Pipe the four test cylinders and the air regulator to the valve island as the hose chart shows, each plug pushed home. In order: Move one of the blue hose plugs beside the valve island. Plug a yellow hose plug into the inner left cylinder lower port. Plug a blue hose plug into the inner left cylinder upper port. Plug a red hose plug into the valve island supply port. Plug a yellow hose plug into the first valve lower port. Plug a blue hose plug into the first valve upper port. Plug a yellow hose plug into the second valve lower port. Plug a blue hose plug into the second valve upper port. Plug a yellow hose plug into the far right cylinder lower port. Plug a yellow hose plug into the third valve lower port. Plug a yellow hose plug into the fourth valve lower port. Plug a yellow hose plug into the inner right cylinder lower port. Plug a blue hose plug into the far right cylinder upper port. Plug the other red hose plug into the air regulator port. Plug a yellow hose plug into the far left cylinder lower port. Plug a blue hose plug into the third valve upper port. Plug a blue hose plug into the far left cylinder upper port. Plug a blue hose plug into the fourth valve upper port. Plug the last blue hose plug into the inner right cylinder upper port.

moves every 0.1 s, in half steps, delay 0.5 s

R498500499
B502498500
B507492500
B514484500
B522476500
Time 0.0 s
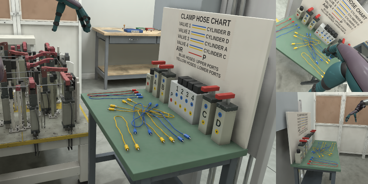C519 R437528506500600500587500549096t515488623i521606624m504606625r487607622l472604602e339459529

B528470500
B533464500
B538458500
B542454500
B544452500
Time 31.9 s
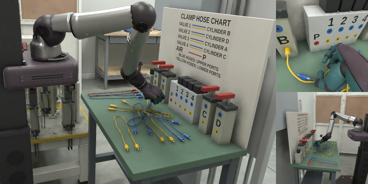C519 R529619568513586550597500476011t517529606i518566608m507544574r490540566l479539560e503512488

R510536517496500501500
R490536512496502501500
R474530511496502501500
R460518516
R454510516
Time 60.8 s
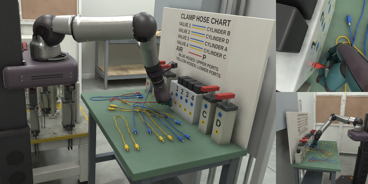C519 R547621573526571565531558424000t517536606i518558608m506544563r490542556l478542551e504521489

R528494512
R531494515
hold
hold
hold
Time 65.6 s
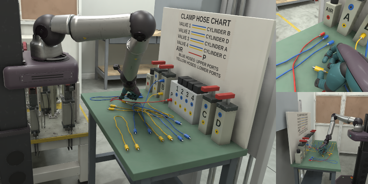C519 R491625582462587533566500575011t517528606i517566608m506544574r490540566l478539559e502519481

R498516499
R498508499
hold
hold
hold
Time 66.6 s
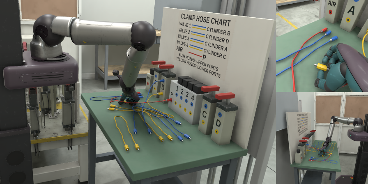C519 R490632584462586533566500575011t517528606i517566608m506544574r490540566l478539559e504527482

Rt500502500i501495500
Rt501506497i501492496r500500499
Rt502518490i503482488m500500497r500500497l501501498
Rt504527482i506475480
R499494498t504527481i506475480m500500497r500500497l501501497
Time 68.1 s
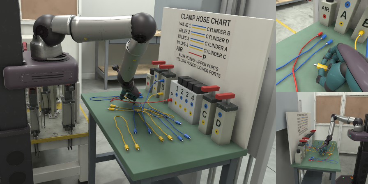C519 R491624584466586538575500567001t517535606i519557609m507544567r491540559l479540554e503521483

R568460448498588499500t504526481i506475480
R571470447498588499500t504527480i506474479
R573478448500588500500e505504520
R575490446502586507500e506514510
R575500446506584516500e505520497
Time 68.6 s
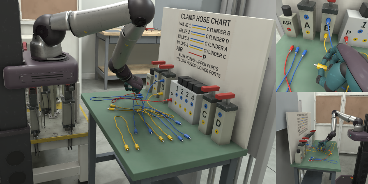C519 R502611577490586550598501517001t517535606i518557608m507545563r490541556l478542551e501507484

R577512447513578528500e502524471
R575522448521574537500e498530448
R576532453532566542500
R574538458540562544500
R576544471543554539500
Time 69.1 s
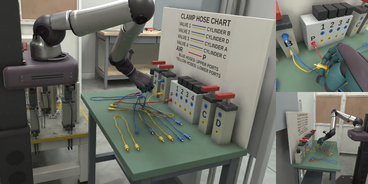C519 R518606566519586547591503458001t517535606i519557609m507545562r490543556l478542551e501505487

R575548484542546535500
R563548503535534524500
R551544518526524518500e506566493
R533532524516514509500
R519522520
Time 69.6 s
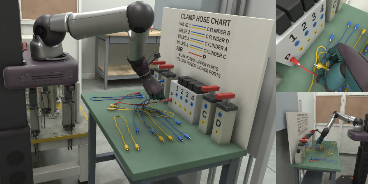C519 R533612557521582553555535424001t518535606i518557609m507545562r490543556l478542551e500512478

R509512513
hold
hold
hold
R509498505497502503500
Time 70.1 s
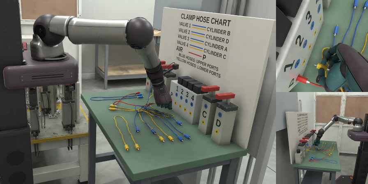C519 R545620559521573565533557425001t518535606i518557609m507545562r490543556l478542551e500524472

R518496509496504507500
R522494512
R520496510
R514496508
R513498506
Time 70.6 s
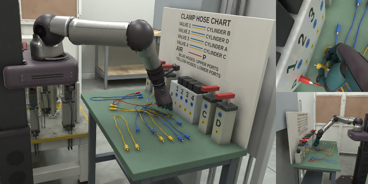C519 R546621560521573565532557425001t517535606i518557609m507545562r490543556l478542551e501526474

R511498505
R511498505
hold
hold
R504496501500500500500
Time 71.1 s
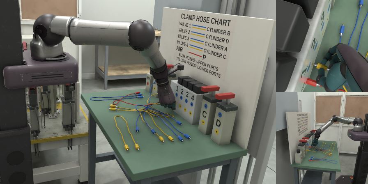C519 R550621562520575563529557423001t517535606i518557609m507545562r490543556l478542551e502526477

hold
hold
hold
R503496503496504505500
R505494505495508511500
R509494507495508511500
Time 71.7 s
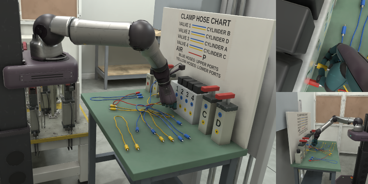C519 R551621563520575563529557423001t517536606i518557609m507545562r490543556l478542551e502527478

R514494508
R518494509
R520494510
R524494511
R527494514
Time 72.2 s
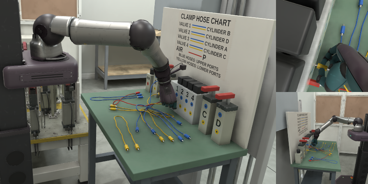C519 R551621563518577561524557421001t517536606i518557609m507545562r490543556l478542551e503527480

hold
R518492509
hold
hold
R514494508501500498500
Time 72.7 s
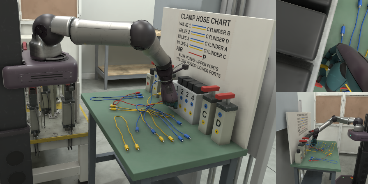C519 R553620564518578560522557420000t515537606i518558609m507545562r490543556l478542551e503527482

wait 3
R505494504t505516490i504481488
R498494501t501503499i501496499
R496494501t500498500i500501500
R496494501t500496500i500504500
R495490496t501492500i499507499m500499502r500499501l500499501
R493484490t503492501i499506498m500499506r500497503l500500503
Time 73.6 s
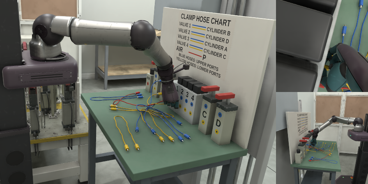C519 R554620564518578560522557420000t513537605i518559609m507545562r490543556l478542551e504527483

R486472477496496501500t503495501r500498506l500499504
R476462466489490503500t503499501i500500499m500500506l501497504
R461458460476478506500m500500506r500500503l501498505e493456490
R448464456461466506500m500500505r500500502e495450505
R449474453447452504500t501500500i500499500r500500502e497446524
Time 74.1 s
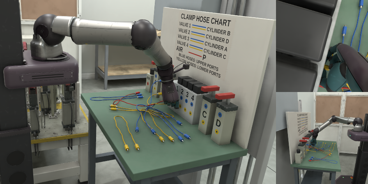C519 R554620564518578560522557421008t513531605i518565609m507544563r490542556l478542551e503526482

R461484448437440503500m500500502r500500502l500500502e501448542
R481494441432430498500r500500502e502454546
R497500435433424494500r500500502e499460539
R511504432443418488500r500500502
R518506434454412485500
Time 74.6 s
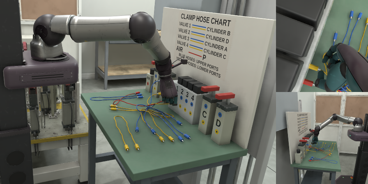C519 R547613556509586550531545417011t517529606i517566608m507544573r490540563l479539558e502517480

R525510434473406486500
R528512435486400492500e471470425
R528514437495398496500e464476407
R527516439498398499500e460484404
R530522444501400498500
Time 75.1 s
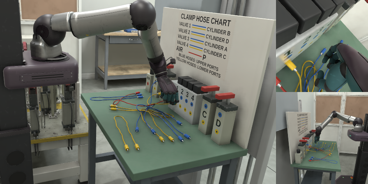C519 R544613543497599510573509432011t517529606i517566608m507544574r490540566l478539560e501508485

R533528449502404499500
R531534463502418501500
R529536479502436501500
R522530494502458501500
R515524500502476499500
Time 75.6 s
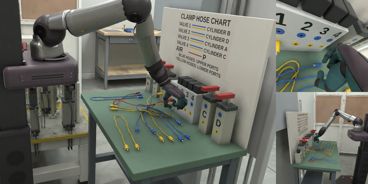C519 R550616531499600499599500487011t517529606i517566608m507544574r490540566l478539560e496503473

R508512502
R502506501
hold
hold
hold
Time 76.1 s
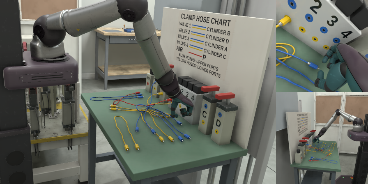C519 R556623524500600499592501540011t517529606i517566608m507544574r490540566l478539560e494503468

hold
hold
hold
R498500501
hold
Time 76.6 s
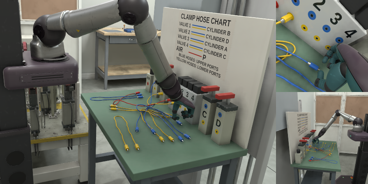C519 R557624524500600500590500544011t517529606i517565608m507544574r490540566l478539560e494505468

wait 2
R499502504
R498506508i500501501
R496516513499498502500
R495524517499496502500
R496530515
R497530510e509534498
R498524506i500502500
R499516502
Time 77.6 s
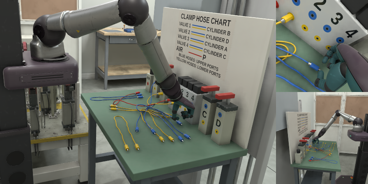C519 R557625525500600500590500544011t517529606i517565608m507544574r490540566l478539560e495507468

R501508502
Ri499503500
hold
Ri499504500
hold
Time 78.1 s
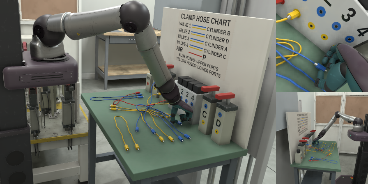C519 R556630527500600500589500546010t517529606i518564608m507544574r490540566l478539560e496512467

hold
Rt500505500i500496500
R502500501
Ri500495500
R498500499t500502500i500495500
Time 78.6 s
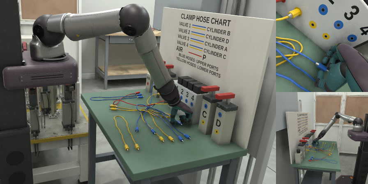C519 R556631527500600500589499546010t517529606i518564608m507544574r490540566l478539560e496514466

Rt500502500i500495500
Rt500498500i500499500
Rt501508495i502491494m500500498r500500498l500500499
Rt503519488i504483487m500500497r500500497l501500497
Rt504526483i506478482m500500497
Rm500500497r500500497l501501497
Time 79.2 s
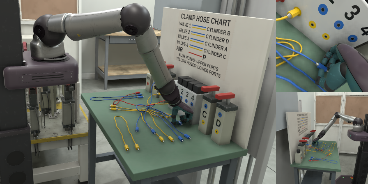C519 R557632527500600500589500546003t517533606i518559608m507544574r490540566l478539560e496513467

R498496499t504527481i506475481m500500497r500500497
R498490499500498500500m500500497l500500498
R492480500500496500500t503526481m500500497r500500497l500500498
R480468497500494500500m500500497l500500498
R458464493500490500500
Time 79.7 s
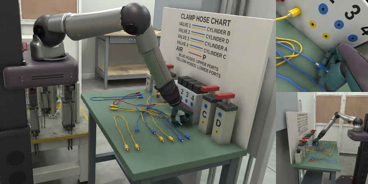C519 R557632527499600500589501546001t518535606i518557607m507544571r490540563l479539557e497513468

R431470485500484500500i506475480m500500497r500501498l500501498
R412482482500480500500
R402498479500478500500
R414512482500480500500m500501498r499501499l500501498e464528428
R435528488500484500500e476542444
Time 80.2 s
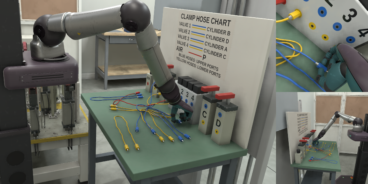C519 R556629527499600500588501547001t519535606i518558608m507544567r490540559l479540554e496510468

R460532493e489542466
R480528497500494500500t502525481r500501499
hold
R496508499
R498502499
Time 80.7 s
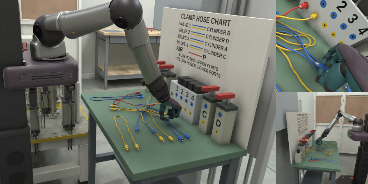C519 R540626524500600499582501558001t519535606i519558608m507544564r490541557l478541552e489508456

hold
hold
Rt501514491i503485491
Rt500501500i500499500
Rt500498500i500502500
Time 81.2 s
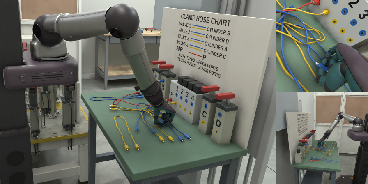C519 R535631523500600499579501562001t519535606i519558608m507545563r490542556l478542551e487514451

Rt500495501i499504500
Rt500493499i499508499m500499503r500499502l500499501
Rt499493500i499508499m500499507r500497503l501498505
Rt499497500i500504500m500499508r500499506l500499504
Rt499500500m499499507r500499504l501498504
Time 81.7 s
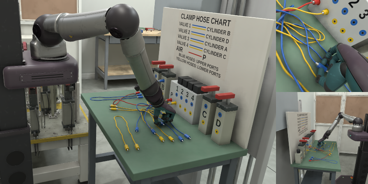C519 R535631523500600500579501562002t519534607i518558608m507545563r490542556l478542550e487514452

R498494499m499500505r500500503l500499504
R499486498i500499500r500500502l501499504
R501474496r500500502
R504460495r500500502
R504456493r500500502l500500501
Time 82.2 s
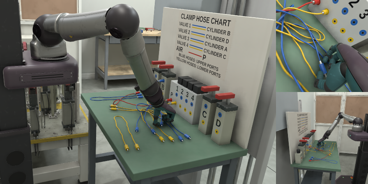C519 R535632523500600499579501562013t518527607i518566608m507544570r490540561l478540555e487514452

R504460495r500500502
R501470496m500500501
hold
hold
R498496499
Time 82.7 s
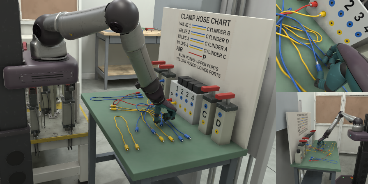C519 R536627522500600499579501562012t518528606i518566608m506543574r490540564l479539559e487510452

hold
hold
hold
R498498499503506505500
R498496499507516510500
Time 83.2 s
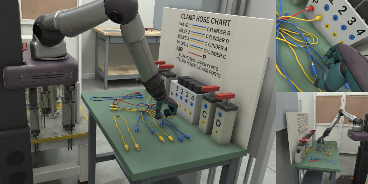C519 R537623521500600499579501562011t518528606i518566608m506543574r490540566l479539559e486504454

R499494498516530519500
R499494498524546525500
R497492497533562530500
R497490497539574532500e477532454
R494490498540584528500
R492490498536590520500
R494488498526596511500
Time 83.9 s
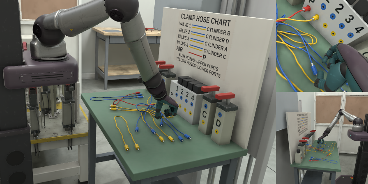C519 R536622521493600505584503554011t518528606i518566608m506543574r490540566l479539559e486502455

R496484499513600504500
R498482499506602500500e485620471
R496482501501604498500e512602503
R495484503501604498500e535586532
R495486505499604498500e551574554
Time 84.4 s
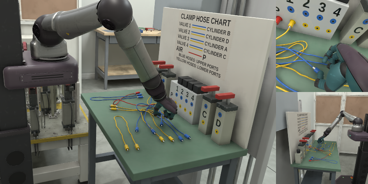C519 R536621522485593534599512510011t518528606i518566608m506543574r490540566l479539559e481510445

R494488507499604498500e561570573
R495490509498604499500e564566584
R495494511498604499500e562566596
R494498513498602501500e563544603
R494504513498602501500e565508609
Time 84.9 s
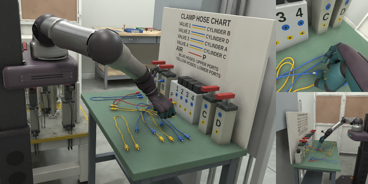C519 R536618522515590541577515438011t518528606i518566608m506543574r490540566l479539559e480536441

R494508513498602501500e566472614
R497508512498602501500e561448615
R497508512498604501500e552436610
R500508508498604499500e542432603
R500508508498604499500
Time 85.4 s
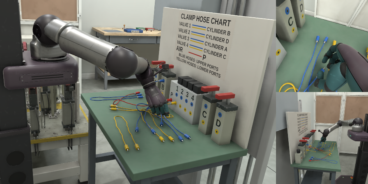C519 R537616523537590523523516404011t518528606i518566608m506543574r490540566l479539559e490546454

R502510507500600500500e522456579
R500512506500594500500e515476564
R503516505500580500500e509488548
R501520504500564500500e503516526
R499522502502542501500
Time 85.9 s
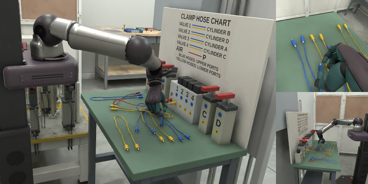C519 R536619524541591489448514416011t518528606i518566608m506543574r490540566l479539559e503536479

R498518499502524501500
hold
R498506499500504500500
hold
hold
